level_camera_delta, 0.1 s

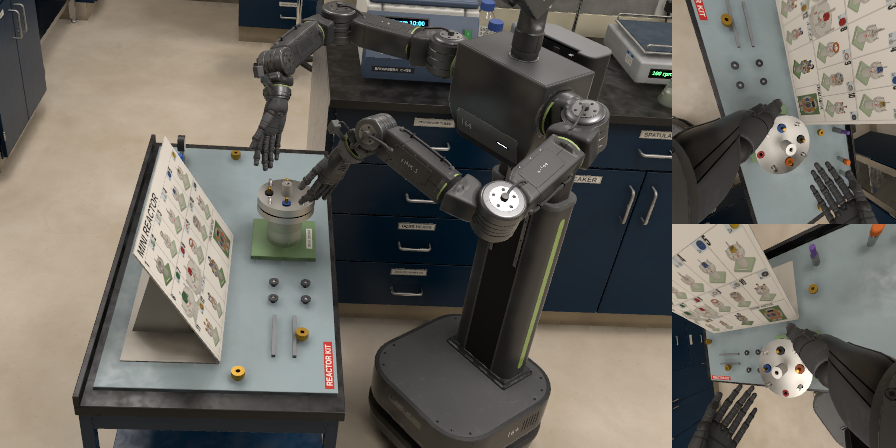R -48 897 1579, 48 29 -83, -50 86 1, 20, tips 46 87 62, 23 120 82, 3 119 95, -13 115 89, -33 103 72. L 8 898 1502, -67 29 68, 12 -87 48, 19, tips 47 -87 62, 23 -120 81, 1 -118 96, -13 -114 89, -34 -104 70. Base. Camera 1146, 5 57 82, 100 -8 0

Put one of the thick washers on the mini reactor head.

R500498500500500500503t500500500i500500500m500507493r499505495l500499500 L500498500500500500504t499500500i500500500m502492493r498492492l500500500 B500500500
